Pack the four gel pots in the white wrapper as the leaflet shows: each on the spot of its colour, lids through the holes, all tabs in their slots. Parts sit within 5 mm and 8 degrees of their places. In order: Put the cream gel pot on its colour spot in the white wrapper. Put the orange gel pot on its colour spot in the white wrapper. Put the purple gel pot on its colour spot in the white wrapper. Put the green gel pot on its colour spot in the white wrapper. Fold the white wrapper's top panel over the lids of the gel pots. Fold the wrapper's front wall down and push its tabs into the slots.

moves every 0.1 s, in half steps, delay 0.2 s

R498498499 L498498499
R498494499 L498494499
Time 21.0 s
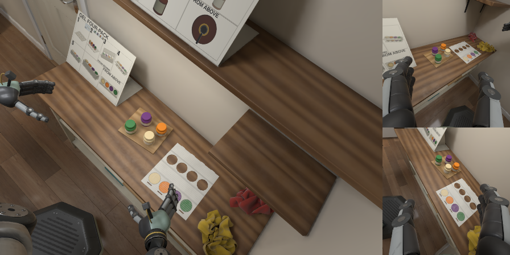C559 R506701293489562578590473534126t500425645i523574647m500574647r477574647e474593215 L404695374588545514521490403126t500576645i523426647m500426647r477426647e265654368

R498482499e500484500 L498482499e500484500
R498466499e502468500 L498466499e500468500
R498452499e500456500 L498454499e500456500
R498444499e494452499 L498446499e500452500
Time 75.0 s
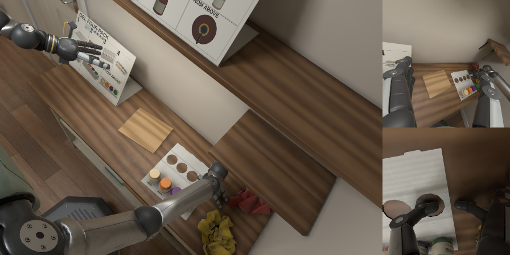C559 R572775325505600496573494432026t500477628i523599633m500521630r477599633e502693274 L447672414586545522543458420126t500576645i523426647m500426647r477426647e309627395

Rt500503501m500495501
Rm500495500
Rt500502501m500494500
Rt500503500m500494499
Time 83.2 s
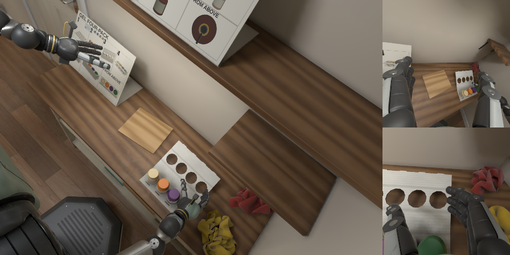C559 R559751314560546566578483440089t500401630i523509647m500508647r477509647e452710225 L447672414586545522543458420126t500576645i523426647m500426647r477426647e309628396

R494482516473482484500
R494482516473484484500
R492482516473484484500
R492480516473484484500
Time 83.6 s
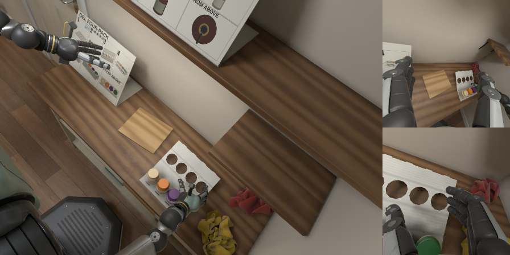C559 R558747318558552563582462456090t500401630i523508647m500508647r477508647e456710223 L447672414586545522543458420126t500576645i523426647m500426647r477426647e309628396

R492482518472484484500
R494482518473484484500
R494482516473482484500
R494482516473482484500
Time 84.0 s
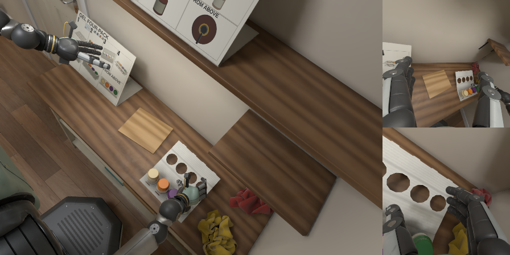C559 R556744322557557559580445476090t500400630i523508647m500508647r477508647e461709222 L447672414586545522543458420126t500576645i523426647m500426647r477426647e309628396

R492482516473484484500
R492482516473484484500
R492480518472484484500
R492482518472484484500
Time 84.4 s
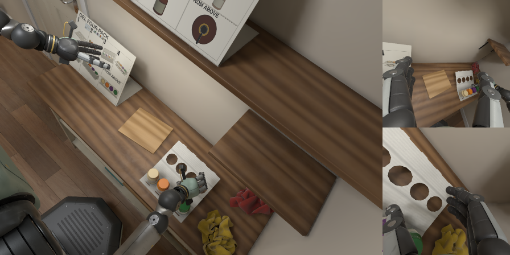C559 R555741325557561554575434496090t500400630i523508647m500508647r477508647e468708222 L447672414586545522543458420126t500576645i523426647m500426647r477426647e309628396

R492482518473482482500
R492482518473482484500
R492484518472484486500
R495488524472484486500
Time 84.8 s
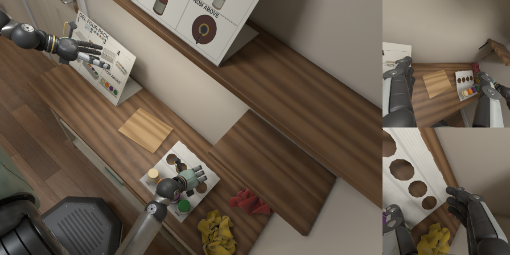C559 R553737330559565548564426522090t500400630i523508647m500508647r477508647e477706223 L447672414586545522543458420126t500576645i523426647m500426647r477426647e309628396

R500502535470486493500
R503514549467488500500
R508526560467492508500
R512536569469496516500
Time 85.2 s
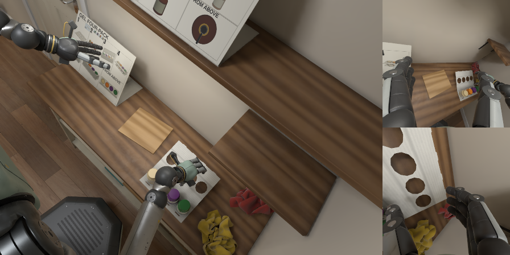C559 R552735335560568541553427543090t500400630i523508647m500508647r477508647e488703228 L447672414586545522543458420126t500576645i523426647m500426647r477426647e309628396

R513542571472498519500
R513542565476500520500
R511534553481502517500
R507524537486502512500
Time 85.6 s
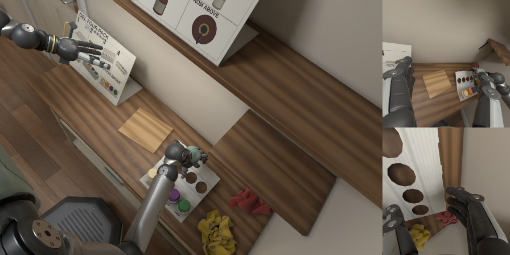C559 R555744350552582524557446563090t500400630i523508647m500508647r477508647e492703252 L447672414586546522543458420126t500576645i523426647m500426647r477426647e309628396

R504510516493500506500
hold
hold
R499498496500500500500
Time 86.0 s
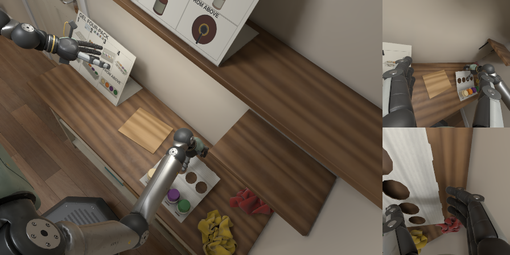C559 R556750359544589514562459567090t500400630i523508647m500508647r477508647e493700269 L447672414586545522543458420126t500576645i523426647m500426647r477426647e309628395

R501500498
hold
R500502500
R500516502494500508500
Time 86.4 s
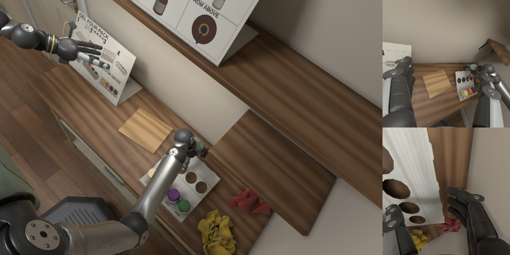C559 R556750359544589513562459567090t500400630i523508647m500508647r477508647e493700269 L447672414586545522543458420126t500576645i523426647m500426647r477426647e309628395

R503534503485500514500
R503540505479500517500
R501540504482500519500
R495532495485500514500
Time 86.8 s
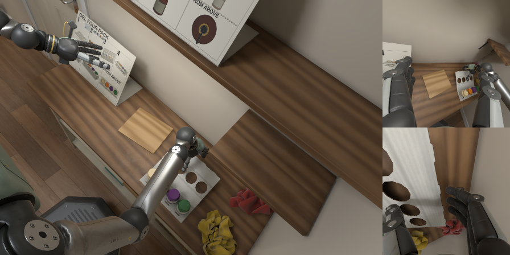C559 R557754359539592508564466569090t500400630i523508647m500508647r477508647e494699274 L447672414586545522543458420126t500576645i523426647m500426647r477426647e309628395

R488524484490500509500
R482504478499500502500
R479486472503500497500
R479470472507500494500
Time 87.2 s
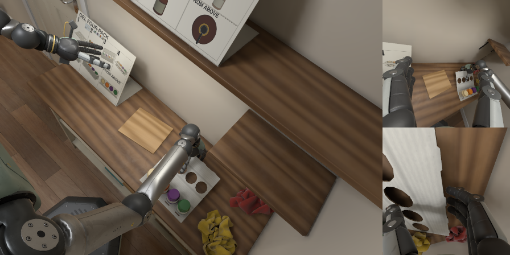C559 R556762359529596497567482572090t500400630i523508647m500508647r477508647e494695282 L447673414586546522543458420126t500576645i523426647m500426647r477426647e309628395

R482458478510500491500
R482454476510502491500
R477454473510502491500
R476454467508500492500r500499500
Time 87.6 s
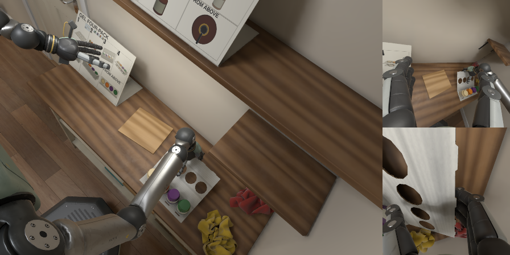C559 R551756354533594502566475571090t500400630i523508647m500508647r477508647e491701273 L447672414586545522543458420126t500576645i523426647m500426647r477426647e309628395

R475456465509498494500
R474458461510498498500r500498500
R473462457511498502500
R473466455511498502500r500497500
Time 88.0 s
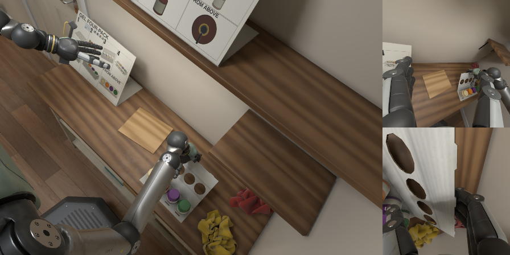C559 R546746348539592509564467569090t500400630i523508647m500508647r477509647e487705261 L447672414586545522543458420126t500576645i523426647m500426647r477426647e309628395

R473470455509498504500r500497499
R472472453507496504500
R469476450508496506500r500500499
R469482448508496506500r500501499
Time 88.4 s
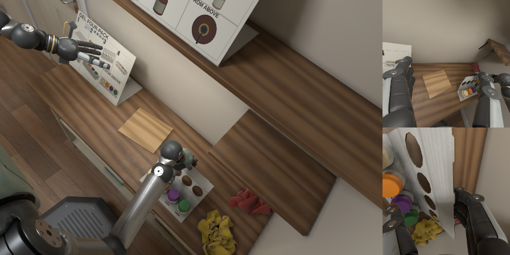C559 R540738339537591517563462568090t500400630i523508647m500508647r477507647e477710253 L447672414586545522543458420126t500576645i523426647m500426647r477426647e309628395

R469486450506496507500r500503499
R473488455504498507500
R479492462504498507500r500500499
R489496478r500499500
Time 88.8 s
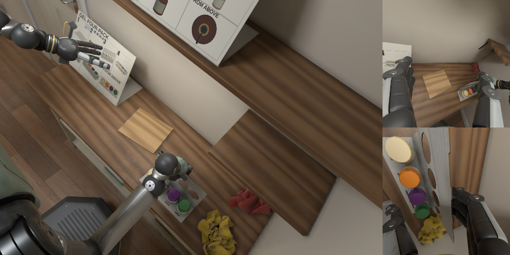C559 R533734329532592523562461568090t500400630i523508647m500508647r477509646e461713251 L447672414586545522543458420126t500576645i523426647m500426647r477426647e309628396

Rm500499499r500498501
hold
Rm500499498
Rt500517512
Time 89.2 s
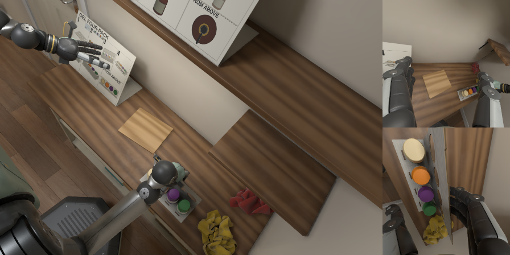C559 R530733324529592525563462568090t500400630i523508647m500508647r477509646e453713253 L447672414586545522543458420126t500576645i523426647m500426647r477426647e309628396

Rt500514510m500498499
Rt500515510m500498500
Rt500516509m500497501
Rt500519509m500496501
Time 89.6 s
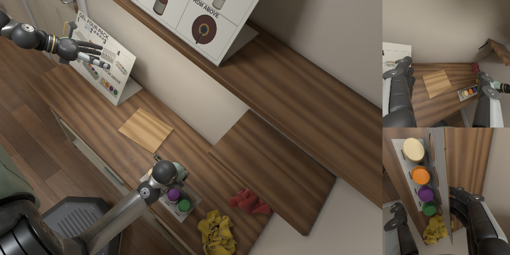C559 R530733324529593525563462568081t500410637i523508647m500508646r477509647e453713252 L447672414586545522543458420126t500576645i523426647m500426647r477426647e309628396

Rt500519508
Rt500519507m500498500
Rt500520505m500499499
Rt500520504m500503499
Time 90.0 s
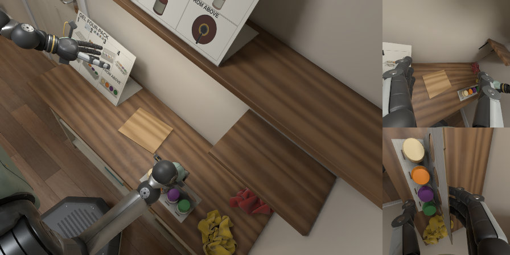C559 R530733324529592525563462568061t500428646i523508647m500507647r477508647e453713252 L447672414586545522543458420126t500576645i523426647m500426647r477426647e309628396

Rt500520503m500504500
Rt500520502m500504500
Rt500520500m500501499r500499499
Rt500520499m500499500
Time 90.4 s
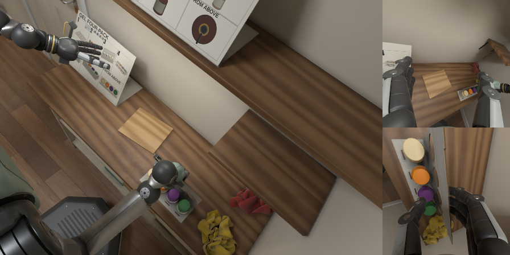C559 R530733324529592525563462568041t500450652i523508647m500509647r477508647e453713252 L447672414586545522543458420126t500576645i523426647m500426647r477426647e309628396

Rt500520498m500498500
Rt500520496r500498498
Rt500519495r500497498
Rt500517495
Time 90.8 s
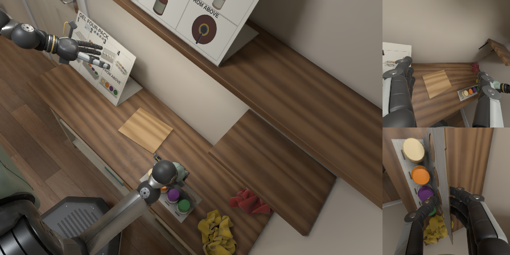C559 R530733324529593525563462568020t500472652i523508647m500509647r477509647e453713252 L447672414586545522543458420126t500576645i523426647m500426647r477426647e309628396

Rt500514494r500497500
Rt500512494
Rt500513493
R499498496t500505498i500498499m500498499r500499499
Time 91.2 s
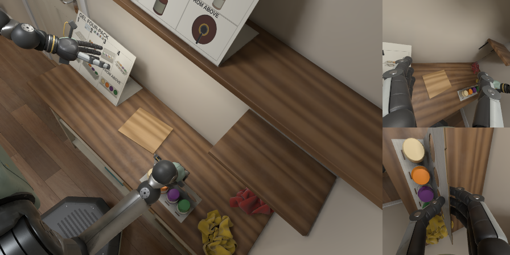C559 R530733324529593525563462568001t500490647i523508647m500509647r477509646e453713252 L447672414586545522543458420126t500576645i523426647m500426647r477426647e309628396

R494504491507500494500t500513494i500491496m500492496r500492496
R488512482517500484500t500521489i500486494m500486494r500486494
R481520472522502478500t500527483i500483492m500483492r500483492
R476526467524502478500t500525484
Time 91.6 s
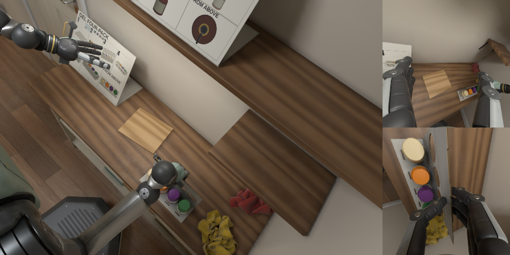C559 R530733324530592527562460567000t500493645i523509647m500510647r477510647e452713251 L447672414586546522543458420126t500576645i523426647m500426647r477426647e309628396

R475534465524500480500t500524485
R473544463522500480500r500483492e497458357 L504500499500500500500
R473546463521500483500e497454377 L504500499
R471544464519500483500e473458414
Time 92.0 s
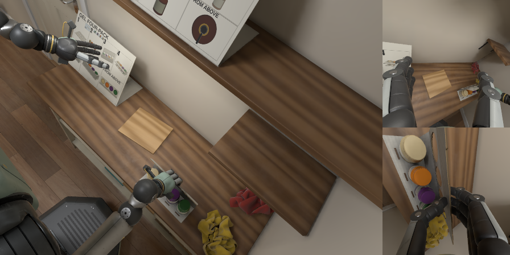C559 R526735319543581539555441560000t500495644i523509647m500509647r477510647e445710226 L446672413586545522543458420126t500576645i523426647m500426647r477426647e309628396

R471542466517500484500
R473544465517500484500
R476542469515502486500
R477538473511502487500
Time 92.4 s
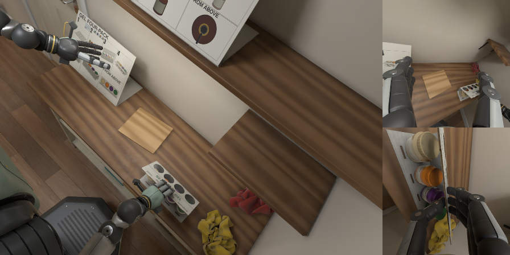C559 R519745312554566552545425549000t500494645i523508646m500508646r477509646e440701206 L447672414586545522543458420126t500576645i523426647m500426647r477426647e309628396

R485524481506500492500t500526484r500485494
R493512489503500497500
hold
hold
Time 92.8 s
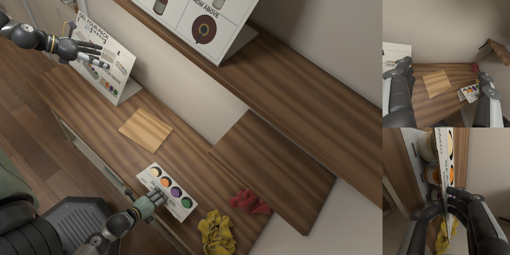C559 R515751307560556557538417541000t500494645i523508646m500508646r477508646e434697201 L447672414586545522543458420126t500576645i523426647m500426647r477426647e309628396

R499516494501500498500
R496528493503498497500
R496532493
R497532495498500500500m500486494r500486494
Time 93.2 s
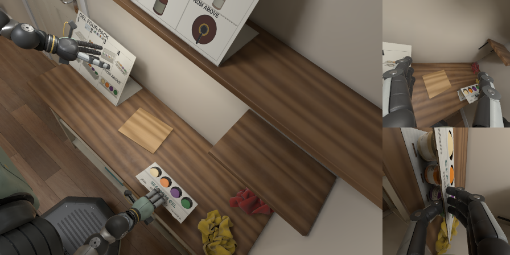C559 R515752307560554558537416540000t500493645i523508646m500508646r477508646e433697201 L447672414586545522543458420126t500576645i523426647m500426647r477426647e309628396

hold
Rt500528482i500484493r500486494
R499524496
hold
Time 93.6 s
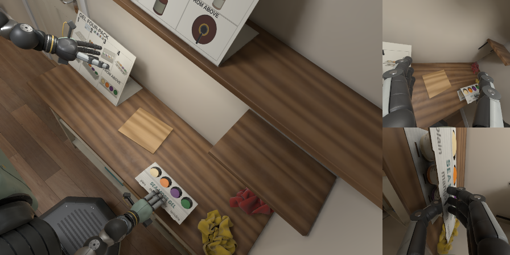C559 R514754307562551560535414537000t500493646i523509646m500509646r477508646e433696201 L446672413586545522543458420126t500576645i523426647m500426647r477426647e309627396

hold
Rt500510494i500499500m500499500r500499500
Rt500485501
Rt500483502i500499500m500499500r500499500
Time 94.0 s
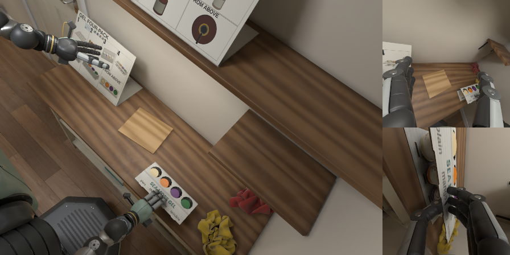C559 R514755307562550561534414537000t500493646i523510646m500509646r477509646e433696201 L446672413586545522543458420126t500576645i523426647m500426647r477426647e309628396

Rt500483501i500497499m500497499
Rt500482501i500496499
Rt500481500
Rt500480500r500499500
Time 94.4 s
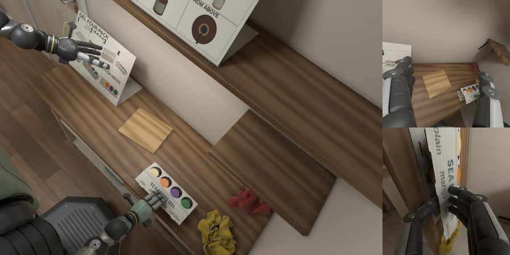C559 R514757306561552560535415538016t500478647i523512647m500511647r477510647e433697201 L447672414586545522543458420126t500576645i523426647m500426647r477426647e309628396

Rt500484499i500497499m500498499
hold
hold
Rt500498500
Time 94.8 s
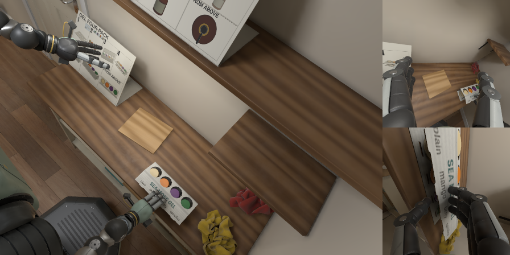C559 R514757306561553560536415539036t500458647i523512647m500511647r477510647e433697201 L447672414586545522543458420126t500576645i523426647m500426647r477426647e309628396

Ri500498499
Rm500499500
R500506500493500506500i500499500
R500504500488500511500
R502502500481500517500r500499500
R502500501476500520500
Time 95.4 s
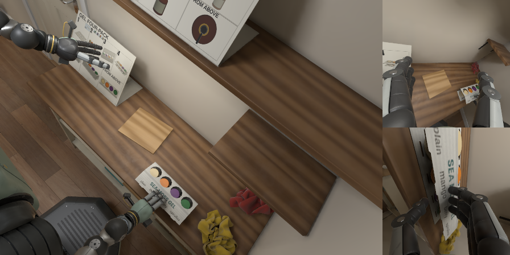C559 R514757306560554558537416540040t500454647i523513647m500512647r477510647e433697201 L447672414586545522543458420126t500576645i523426647m500426647r477426647e309628396

R503498503473500523500
R503500503473500523500i500499500m500499500
R503502503473500523500
R503502505473500523500
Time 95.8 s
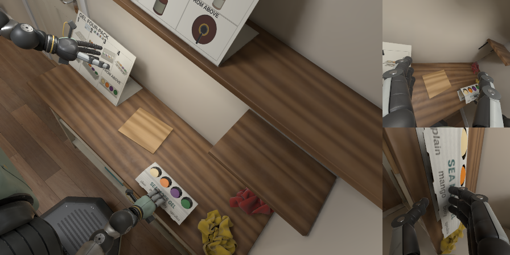C559 R514756306552570549547429552040t500454647i523513647m500512647r477510647e437699204 L447672413586545522543458420126t500576645i523426647m500426647r477426647e309628396

R503502505473500523500i500499500
R505504505473500523500
R505504505471500523500
R503504505473500523500
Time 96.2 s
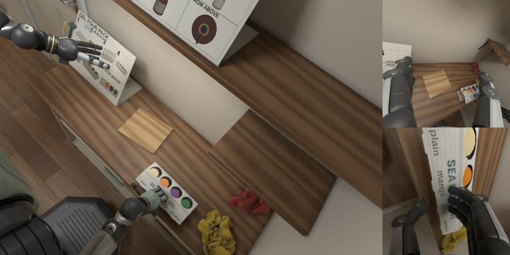C559 R515755307540585535557447563039t500454647i523513646m500511647r477510647e442705212 L447672413586545522543458420126t500576645i523426647m500426647r477426647e309628396

R503504505473500523500
R503506505473500523500
R505506505478500518500i500502501
R504504501484500512500
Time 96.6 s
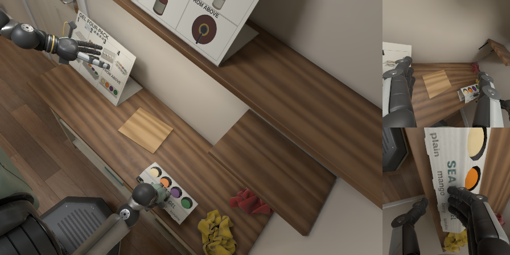C559 R515755308527594520564467570039t500454647i523511645m500511647r477510647e444711230 L447672414586545522543458420126t500576645i523426647m500426647r477426647e309628396

R502504500490500509500
hold
R500506498498500500500m500501500
Ri500504502
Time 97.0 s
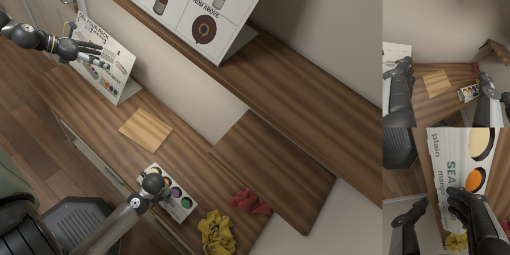C559 R516755309515599506567485573037t500454647i523509645m500509646r477510647e449713238 L447672414586545522543458420126t500576645i523426647m500426647r477426647e309628396

hold
Rt500516498
Rt500521500
Rt500524498
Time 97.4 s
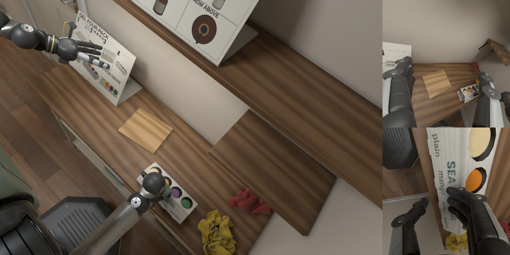C559 R516755309515599506567486573037t500454647i523509645m500509646r477510647e449713238 L447672414586545522543458420126t500576645i523426647m500426647r477426647e309628396

Rt500521498
Rt500521496
Rt500519496
Rt500515496
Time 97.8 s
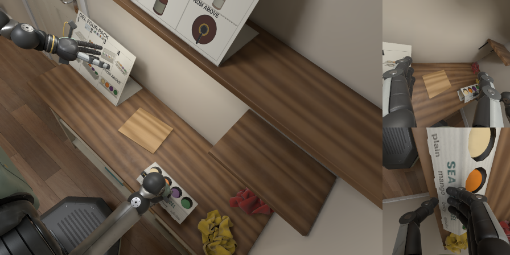C559 R516755309515599506567486573015t500477646i523509645m500509646r477510647e449713238 L447672414586545522543458420126t500576645i523426647m500426647r477426647e309628396

hold
Rm500501500
Rt500503499m500499500
Rm500499500
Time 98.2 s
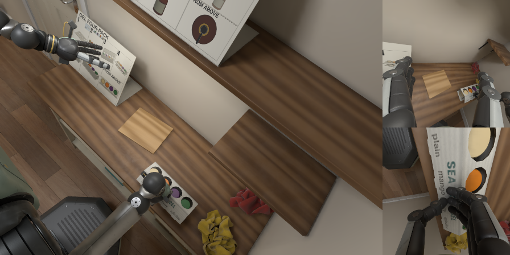C559 R516755309515599506567486573000t500494642i523509645m500509646r477510647e449713238 L447672414586545522543458420126t500576645i523426647m500426647r477426647e309628396

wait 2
R499504494506500492500
R496502491515500486500
R495500487519502483500
R497500486518502481500m500499500
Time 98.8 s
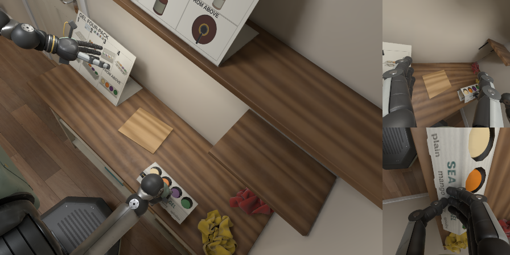C559 R516755309519598509566481572000t500495642i523509645m500510646r477510647e448712236 L447673414586545522543457420126t500576645i523426647m500426647r477426647e309628396

R497500488518502481500
R498500490517502484500
R499500494512500489500i500502501
hold
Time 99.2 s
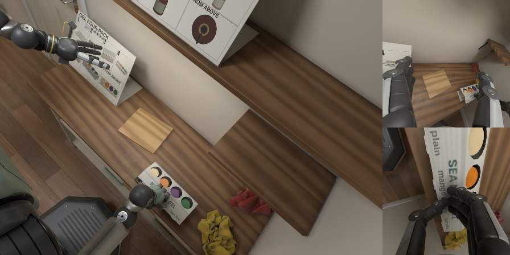C559 R515755307531592522563463568000t500496642i523511645m500510647r477510647e445709222 L447672414586545522543458420126t500576645i523426647m500426647r477426647e309628396

Ri500501500
hold
Rt500491503i500500501m500501500r500502499
R505494505t500488503i500504502m500504500r500505500
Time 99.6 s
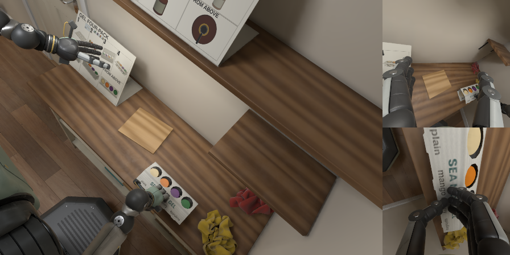C559 R515754307534591525562458567000t500496642i523511645m500510647r477510647e447707216 L447672414586545522543458420126t500576645i523426647m500426647r477426647e309628396

R513490511t500485503i500509502m500508500r500509500
R515488513t500484501i500512501m500511500r500511500
R513490513t500482500i500512500m500512500r500512500
R513490513t500480499i500511499m500512500r500512500
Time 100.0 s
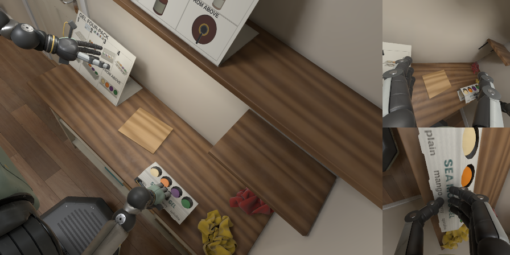C559 R516753309534591525562458567013t500484645i523516647m500515647r477515647e447708218 L447672414586545522543458420126t500576645i523426647m500426647r477426647e309628396

R514488515t500479499i500511500m500512500r500512500
R516488517499500502500t500478498i500511500m500512500r500512500
R518492516495498505500t500479498i500511500m500512500r500512500
R519496518494498508500t500480498i500512500m500512500r500512500
